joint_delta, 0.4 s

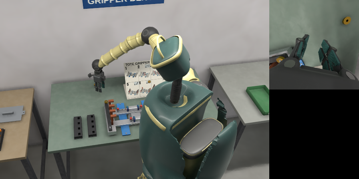R joints 104 19 38 77 120 49 16, 868 -157 101, 0 -1 -100, 41 -91 1, 43. Torso joints 835. Base. Camera -453 759 1568, 52 -51 -68, -69 -72 2

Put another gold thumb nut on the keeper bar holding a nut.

R395499615309462595046501 B500500500
